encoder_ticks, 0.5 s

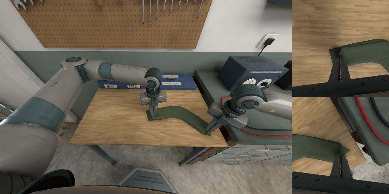R joints 78 67 -82 139 -96 89 -74, 411 -307 27, 2 3 -100, -57 -82 -4, 3. L joints 87 20 -91 118 85 -87 114, 475 4 30, 2 -4 -100, 27 -96 4, 3. Torso joints 604. Base. Head 6 46. Camera 134 7 529, 68 8 -73, 11 -99 0
2935,2813,1114,3627,954,3062,1205,3,3037,2273,1010,3390,3015,1055,3344,3,604,0,0,2048,2121,2575

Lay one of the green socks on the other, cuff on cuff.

2921,2858,1119,3644,944,3032,1179,52,3028,2312,1015,3426,3005,1069,3340,46,604,0,0,2048,2121,2575
